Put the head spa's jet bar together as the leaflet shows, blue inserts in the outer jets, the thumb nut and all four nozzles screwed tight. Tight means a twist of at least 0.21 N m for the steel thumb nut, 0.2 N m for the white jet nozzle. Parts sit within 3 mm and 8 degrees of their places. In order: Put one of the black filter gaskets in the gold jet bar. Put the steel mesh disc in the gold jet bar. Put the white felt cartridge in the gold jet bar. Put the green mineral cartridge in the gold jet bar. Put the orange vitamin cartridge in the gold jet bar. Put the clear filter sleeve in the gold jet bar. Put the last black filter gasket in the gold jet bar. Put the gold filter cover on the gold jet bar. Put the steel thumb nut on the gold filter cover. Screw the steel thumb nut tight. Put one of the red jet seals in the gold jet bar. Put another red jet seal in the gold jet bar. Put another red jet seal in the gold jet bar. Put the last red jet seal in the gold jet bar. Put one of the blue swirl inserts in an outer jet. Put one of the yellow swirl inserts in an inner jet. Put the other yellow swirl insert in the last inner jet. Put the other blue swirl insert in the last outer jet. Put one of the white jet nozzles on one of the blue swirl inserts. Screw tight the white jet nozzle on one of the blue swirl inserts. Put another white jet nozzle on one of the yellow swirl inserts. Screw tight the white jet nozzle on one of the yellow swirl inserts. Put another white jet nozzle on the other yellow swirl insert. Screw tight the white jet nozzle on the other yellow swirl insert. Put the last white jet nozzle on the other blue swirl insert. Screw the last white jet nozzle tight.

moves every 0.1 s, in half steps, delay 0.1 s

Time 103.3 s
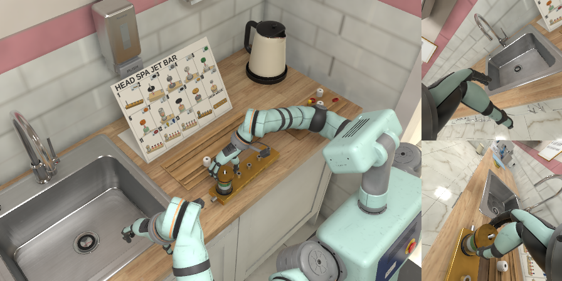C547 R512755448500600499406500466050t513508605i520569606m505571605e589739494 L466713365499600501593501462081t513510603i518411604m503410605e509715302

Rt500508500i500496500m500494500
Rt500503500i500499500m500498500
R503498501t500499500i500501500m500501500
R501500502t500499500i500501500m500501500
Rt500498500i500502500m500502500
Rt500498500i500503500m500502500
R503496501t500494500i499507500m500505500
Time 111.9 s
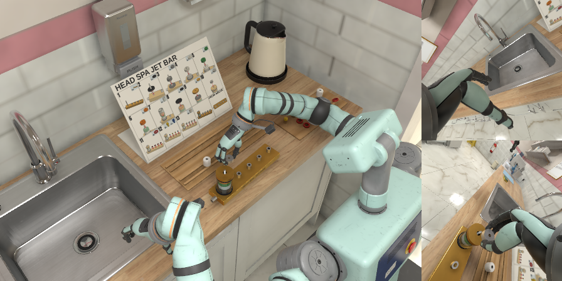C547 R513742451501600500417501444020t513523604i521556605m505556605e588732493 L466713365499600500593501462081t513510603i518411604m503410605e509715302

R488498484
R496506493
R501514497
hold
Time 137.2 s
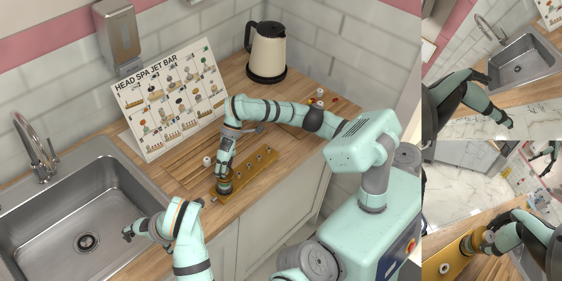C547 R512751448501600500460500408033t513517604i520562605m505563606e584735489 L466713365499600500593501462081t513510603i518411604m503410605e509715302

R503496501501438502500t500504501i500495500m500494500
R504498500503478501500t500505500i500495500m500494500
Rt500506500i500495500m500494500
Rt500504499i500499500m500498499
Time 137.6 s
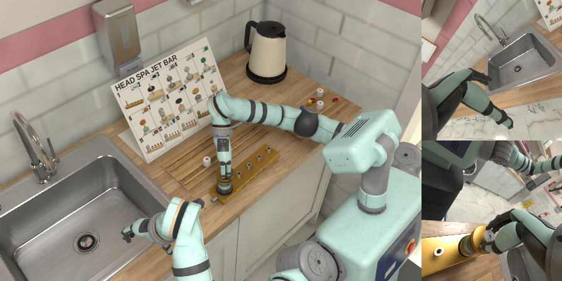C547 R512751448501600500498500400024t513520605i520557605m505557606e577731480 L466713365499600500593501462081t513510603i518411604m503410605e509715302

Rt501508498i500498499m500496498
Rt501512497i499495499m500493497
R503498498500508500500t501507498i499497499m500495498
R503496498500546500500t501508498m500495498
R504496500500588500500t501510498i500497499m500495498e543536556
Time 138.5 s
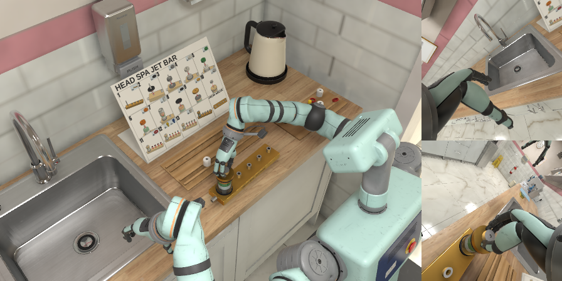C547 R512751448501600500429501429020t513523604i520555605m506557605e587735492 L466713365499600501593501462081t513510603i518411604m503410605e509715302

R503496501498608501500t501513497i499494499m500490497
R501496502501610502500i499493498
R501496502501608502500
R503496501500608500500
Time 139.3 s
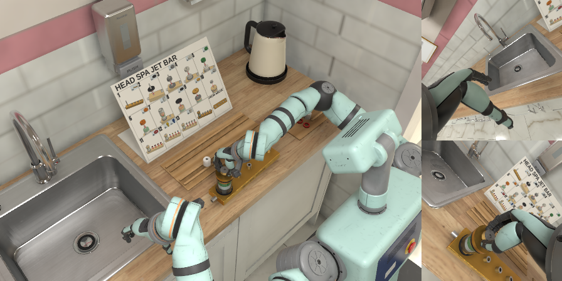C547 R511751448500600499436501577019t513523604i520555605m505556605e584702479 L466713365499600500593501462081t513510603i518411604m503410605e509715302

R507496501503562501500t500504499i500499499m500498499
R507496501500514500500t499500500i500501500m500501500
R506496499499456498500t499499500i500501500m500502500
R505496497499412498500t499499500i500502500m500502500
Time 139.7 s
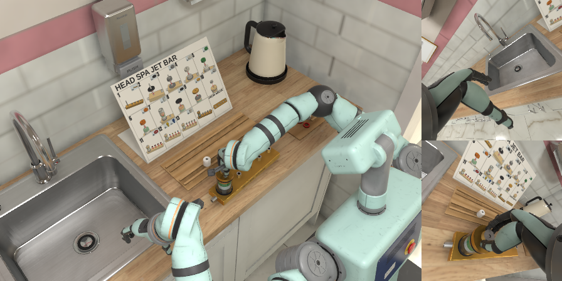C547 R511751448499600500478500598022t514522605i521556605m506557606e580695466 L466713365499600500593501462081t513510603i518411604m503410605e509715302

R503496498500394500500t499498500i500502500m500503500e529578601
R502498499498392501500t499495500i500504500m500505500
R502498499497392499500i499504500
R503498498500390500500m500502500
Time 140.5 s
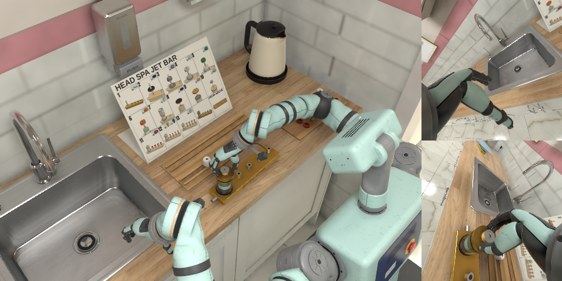C547 R512751448501600500402501478034t513516605i520562605m506563606e591728495 L466713365499600501593501462081t513510603i518411604m503410605e509715302

R503498501497392499500
R502498499498392501500
R502496499500392500500
R503498498500400500500t500504500i500498501m500496500
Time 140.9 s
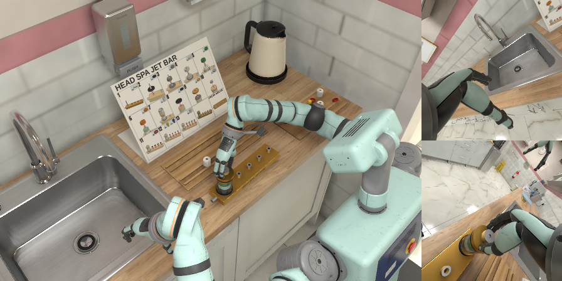C547 R512751448501600499451500413034t513516605i520562605m506563606e584735489 L466713365499600500593501462081t513510603i518411604m503410605e509715302

R503498498501438502500t500506500i500496501m500494500
R503498498501478502500t500506500i500495500m500494500
Rt500506500i500493500m500494500
R505496502502500499500t500504499i500497499m500499499
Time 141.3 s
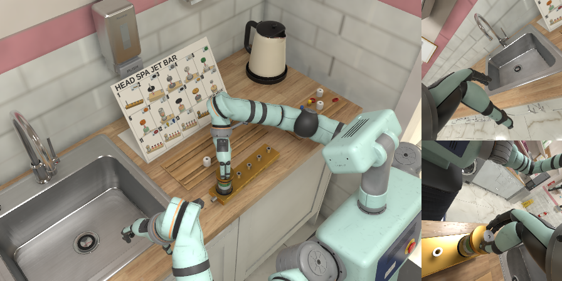C547 R511751448501600499498499400025t513520605i520558606m506557606e577731479 L466713365499600500593501462081t513510603i518411604m503410605e509715302

Rt501508498i500497499m499497498
Rt502513496i499495498m499494497
Rt502514496i499494498m499493497
Rt501512497i499496499m500494498
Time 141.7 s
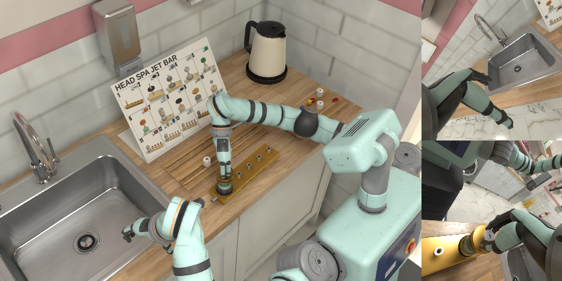C547 R511751448501600500498500400021t513522604i520556605m505557605e577730479 L466713365499600500593501462081t513510603i518411604m503410605e509715302

R503496498500526500500t501510497
R505496497500570500500t500508498i500497499m500495498
R506496499501598502500m500496499e550534564
R504496500501606502500t501511497
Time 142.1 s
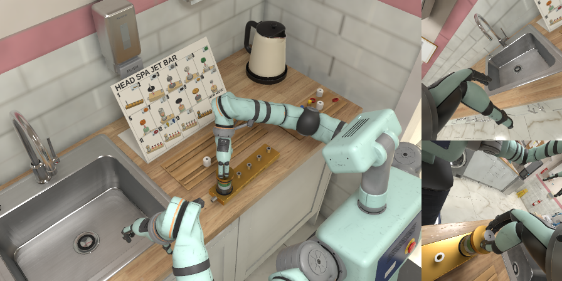C547 R512751448502600501463501407021t512522604i520555605m505556605e584735488 L466713365499600501593501462081t513510603i518411604m503410605e509715302

R504496500498608501500t502512497i499497499m500494498
R503496501498608501500t502513496i499496499m500493497
R503496501498608501500i499495499m500492497e517454514
R504496500501608502500t502512497
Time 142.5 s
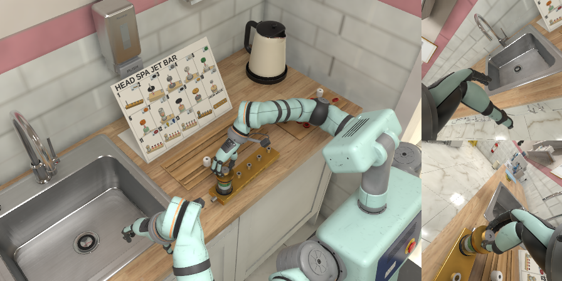C547 R512751448501600500411501454020t512523604i520555605m505557605e590731495 L466713365499600500593501462081t513510603i518411604m503410605e509715302

R504496500501608502500
R504496500500610500500
R504498500500610500500
R503496501503610501500
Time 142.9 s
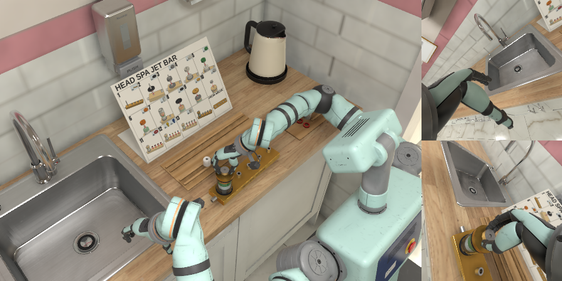C547 R511752448500600498406501535020t513524604i520556605m506558605e589715491 L466713365499600500593501462081t513510603i518411604m503410605e509715302

R504496503502610499500
R504496503502610499500
R505496502503584501500t500505499i499497500m500496499
R505494502503538501500t499500500i499500500m500501500
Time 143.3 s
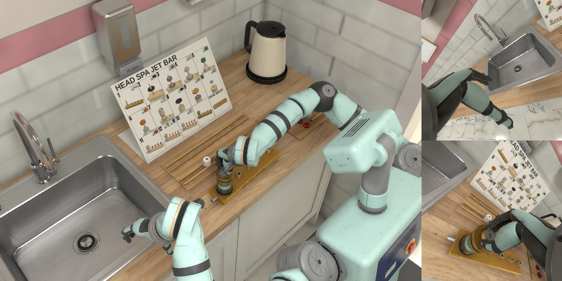C547 R511752448499600499470501595020t514524604i520556605m506557605e580695467 L466713365499600500593501462081t513510603i518411604m503410605e509715302

R505494502502484499500t499499500i500501500m500501500e499514514
R505496502502434499500t499499500i500502500m500502500
R504496500500404500500t499498500i500502500m500502500
R504496500500392500500t499498500i500502500m500503500
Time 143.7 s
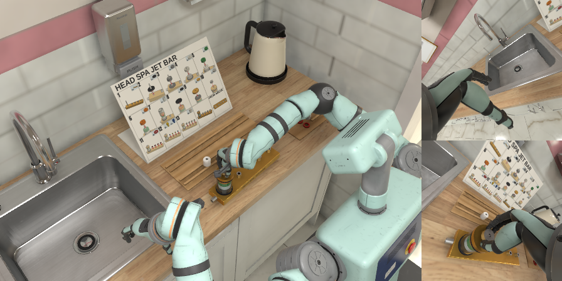C547 R511751448499600500457500590024t514522604i520558605m506559605e582698473 L466713365499600500593501462081t513510603i518411604m503410605e509715302

R504496500500390500500t500497500i500503500m500503500
R503498501500392500500m500503500
R503498501500392500500t500497500m500501500e524602551
R503498501498392501500
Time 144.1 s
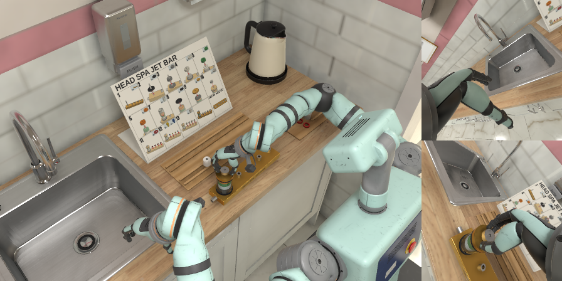C547 R512751448500600499404501529030t513520604i520561605m506562605e589716491 L466713365499600501593501462081t513510603i518411604m503410605e509715302

R502498503498390501500t500498500
R502498503500390500500
R504498503500392500500t500499500
R503498501498392501500e459526459
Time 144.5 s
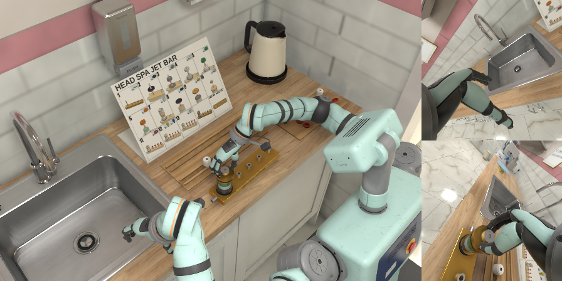C547 R512751448501600500414501449032t513517604i520562605m506563605e590732495 L466713365499600500593501462081t513510603i518411604m503410605e509715302

R502498499498392501500
R503498498500392500500
R504498500500416500500t500505500i500494500m500495500
R504498500500460500500
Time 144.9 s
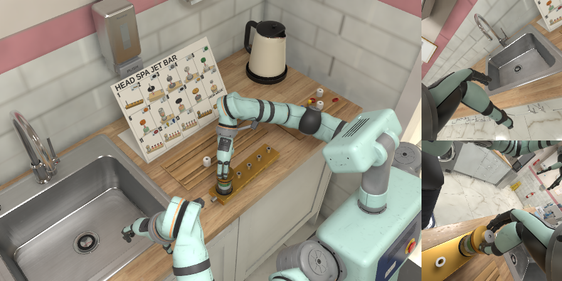C547 R512751448501600499480500402033t513517604i520562605m506563605e580733484 L466713365499600500593501462081t513510603i518411604m503410605e509715302

R504498500i500494500m500495500
R505498502503500501500t500499500i500496500m500495500
Rt500503499i500498499m500499499
Rt501509498i499496498m499496498
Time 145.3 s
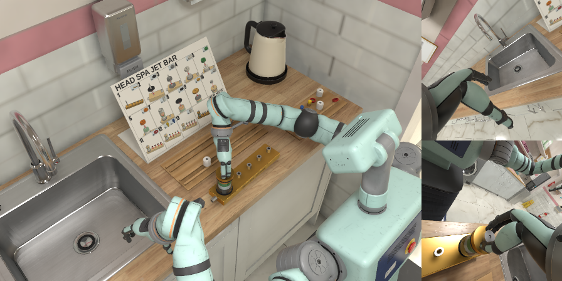C547 R512751448500600500498500400024t513520604i520556606m506558606e577731480 L466713365499600500593501462081t513510603i518411604m503410605e509715302

Rt501515496i499494498m499494497
R503496501500526500500
R502496499500570500500i499493499m500493498
R502496499500598500500i499493498
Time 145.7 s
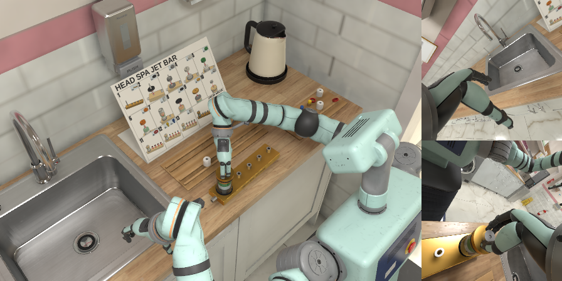C547 R512752448501600500489500401021t513522604i520555605m505557605e578732482 L466713365499600500593501462081t513510603i518411604m503410605e509715302

R503496501500606500500
R503496501500608500500i499492498e542494543
R503498501499608503500
R504498500499608503500
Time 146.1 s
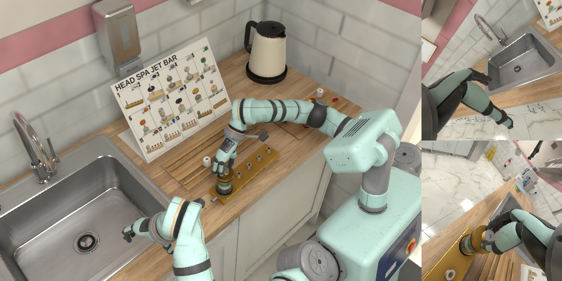C547 R512752448502600500422501437021t513523604i520555605m505557605e589733494 L466713365499600501593501462081t513510603i518411604m503410605e509715302

R504496500500610500500
R503498501500610500500
R503498501500608500500
R504496500500608500500
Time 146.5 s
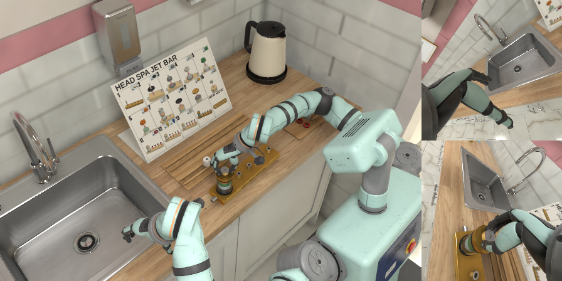C547 R511752448501600499401501515020t512523604i521555605m505557605e590719493 L466713365499600500593501462081t513510603i518411604m503410605e509715302

R505496502502610499500
R505498502503610501500
R505498502503608501500e459442390
R505496502502584499500t502506499i499496499m500497499
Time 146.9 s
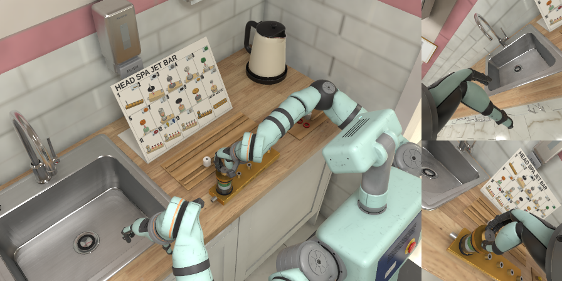C547 R511752448499600498445501583020t512523604i521555605m505557605e583699476 L466713365499600500593501462081t513510603i518411604m503410605e509715302

R504496500502540499500t501500500i499500500m500501500
R506496499502490499500t500499500i500501500
R507496501502442499500t500499500i500502500m500502500
R504496500500416500500t500498500i500502500m500502500
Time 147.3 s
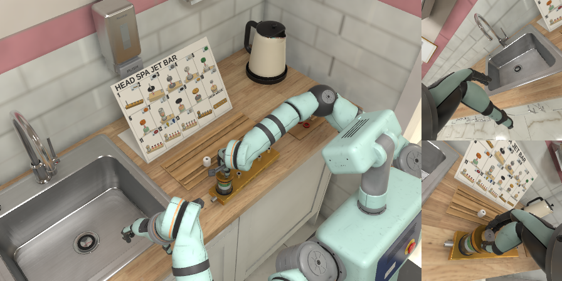C547 R511752448499600500474500596023t512522604i521557606m505558605e580695467 L466713365499600500593501462081t513510603i518411604m503410605e509715302

R503496501500410500500t500497500i500502500m500503500e525570589 Le500500500
R503496501500410500500t500497500i500502500m500504500
R502498499498410501500i500503500m500502500
R502498499498430501500t501504500i499494499m500495500
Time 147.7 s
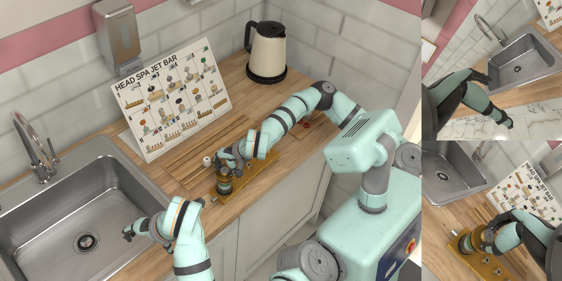C547 R511751448500600500414500552029t512519604i521560606m505562605e588712489 L466713365499600501593501462081t513510603i518411604m503410605e509715302

R503498501500468500500m500495500
R504498500500492500500t501504501i499494500m500495500
Rt501498501i499500500m500499500
Rt501504499i499497499m500498499
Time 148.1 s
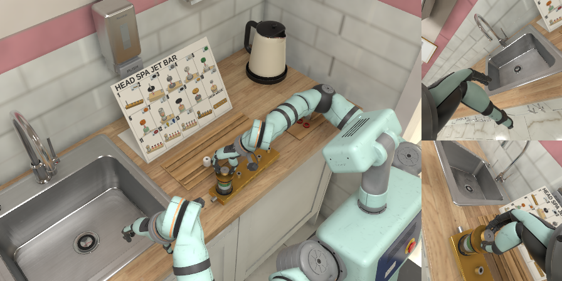C547 R511751448500600500405500530023t512522604i521557606m505558605e589716491 L466713365499600500593501462081t513510603i518411604m503410605e509715302

Rt501510497i499494498m500495498
Rt501514496i499492498m500493498
R504498500500520500500t501510497i499493498m500494498
R503498501500554500500t501507499i499494499m500495499
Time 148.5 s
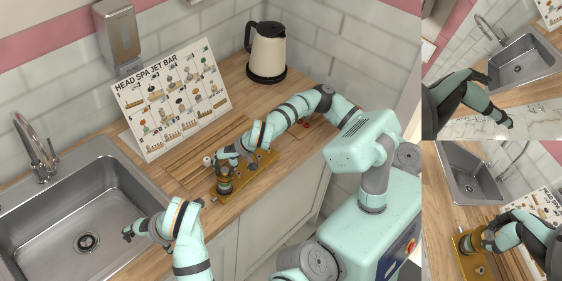C547 R511752448500600499407500536021t513523604i520556605m506557605e588714491 L466713365499600500593501462081t513510603i518411604m503410605e509715302

R503498501500578500500t501508498
R503496498500584500500t502508498
R503496498500586500500t503510497i499494498
R504498500502586499500i499493498m499495498
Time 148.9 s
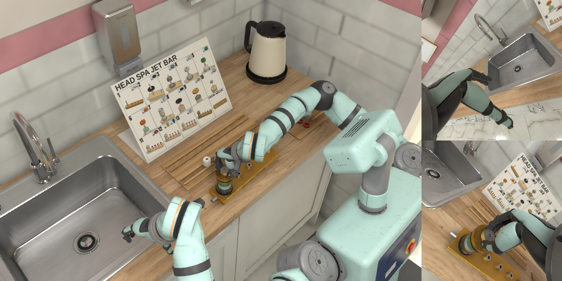C547 R511752448500600499445501584020t511524604i520556605m506557605e583700476 L466713365499600500593501462081t513510603i518411604m503410605e509715302

R504496500503566501500t502505499i499497499m500497499
R503494501501530502500t500499500i500502500m500501500
R501494502500484500500t500497501i500504501m500503501e502516520
R503496501500436500500t501497500i500504500m500504500
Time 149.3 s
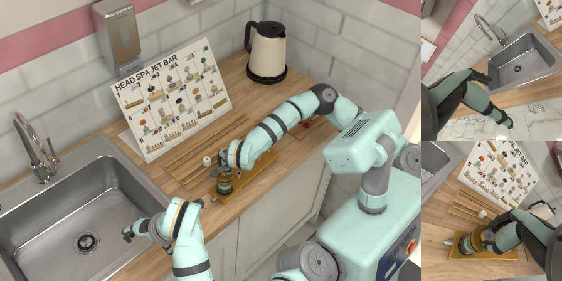C547 R511751448499600500470500595020t510524603i520556605m506556605e580695467 L466713365499600501593501462081t513510603i518411604m503410605e509715302

R504496500500410500500t501497500i500504500m500504500
R504498500500404500500t501497500i500504500m500504500
R504498500500402500500t500497500i500503500
R504498500498400501500t501497500i500502500
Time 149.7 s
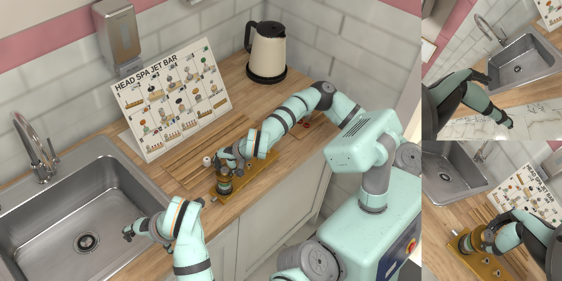C547 R512751448500600500417500556028t511520604i520561605m505561605e585706484 L466713365499600500593501462081t513510603i518411604m503410605e509715302

R504498500498400501500e524594551
R504498500500400500500t501498501
R503498501498400501500
R503496501498402501500t501499501
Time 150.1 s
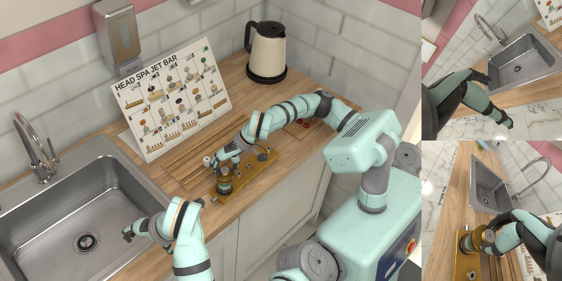C547 R512751448501600500401501483032t512518604i520562605m505562605e591725495 L466713365499600501593502462081t513510603i518411604m503410605e509715302

R504498500500402500500e480548481
R503498498500402500500
R501498497498424501500t500506500i500495500m500495500
R501498497498462501500i500490500
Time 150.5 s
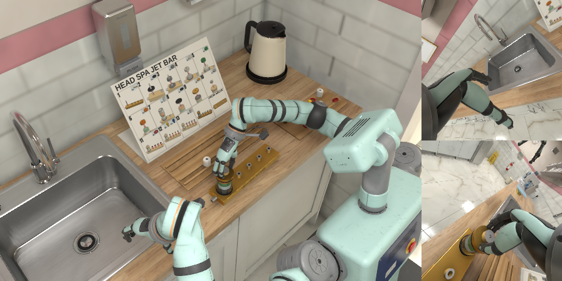C547 R512751448501600500438500422032t513517605i520562605m505562605e587735492 L466713365499600500593501462081t513510603i518411604m503410605e509715302

R503498498i500495500m500495500
Rt500500499i500495500m500495500
Ri500497500m500495500
Rt501506499m500498499
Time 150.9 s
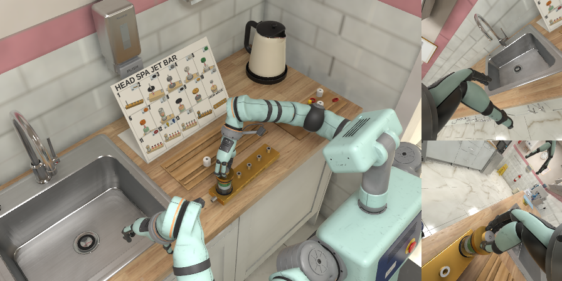C547 R512751448501600499446500416022t513520604i520554605m505556606e585735490 L466713365499600500593501462081t513510603i518411604m503410605e509715302

Rt501512498i499496499m500496498
R504498503500520500500t502519495i499493497m500494496
R503498501500552500500t501515496i499495498m500494498
R503496501500554500500t501515496i499493498m499492498
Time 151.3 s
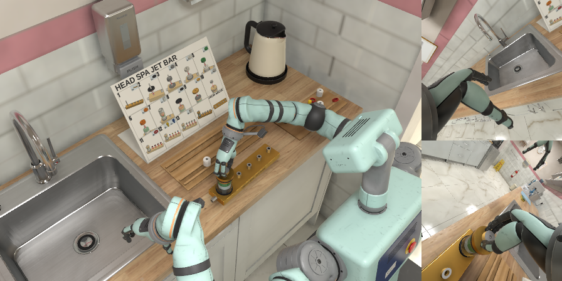C547 R512752448501600499436500423019t512523604i520552605m506556605e586735491 L466713365499600500593501462081t513510603i518411604m503410605e509715302

R503496501500528500500
R501498502500508500500t504516495i498492498m499489496
R501498502t505519494i498492497m500488495
Rt505521493i498491497
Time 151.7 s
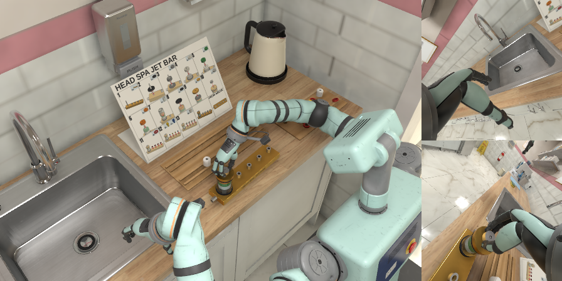C547 R512751448501600499422500437018t511523604i520552605m505556605e589734494 L466713365499600501593501462081t513510603i518411604m503410605e509715302

R501498502500520500500
R502498503500552500500
R504498503501556502500
R504498503501530502500
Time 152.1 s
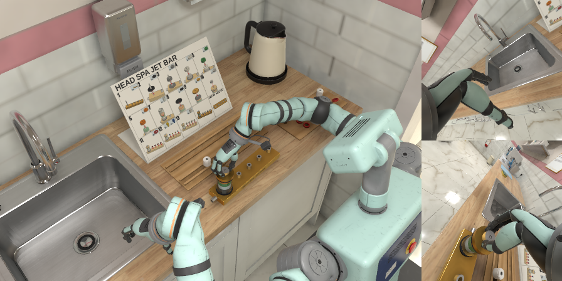C547 R512751447500600499408500461018t511524604i520552605m506557605e591730496 L466713365499600501593501462081t513510603i518411604m503410605e509715302

R502498503
hold
Rt507521493
R502498503500510500500
R502498503500526500500e500492500
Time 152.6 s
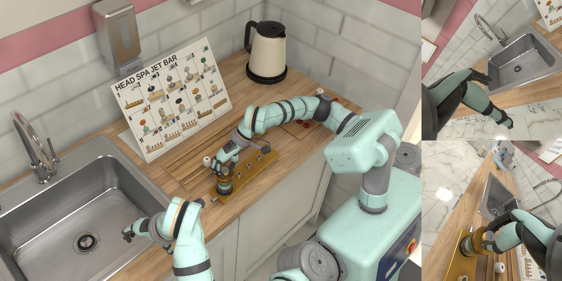C547 R512751447500600499407500464018t510524604i520552605m507557605e591730496 L466713365499600500593501462081t513510603i518411604m503410605e509715302

R502496503500538500500
R503496505500542500500
R503498505500532500500
R503498505502516499500
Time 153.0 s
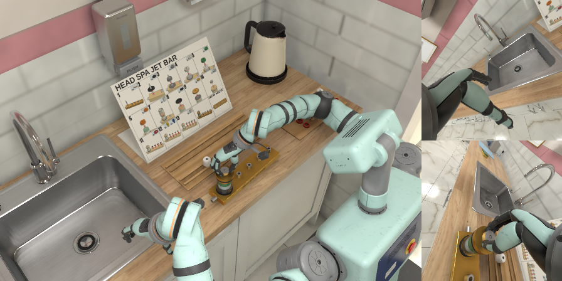C547 R512751447500600499400500491018t511524604i520552605m507557605e591725496 L466713365499600501593501462081t513510603i518411604m503410605e509715302

Rt507521493m498487495
hold
hold
R505498504500518500500
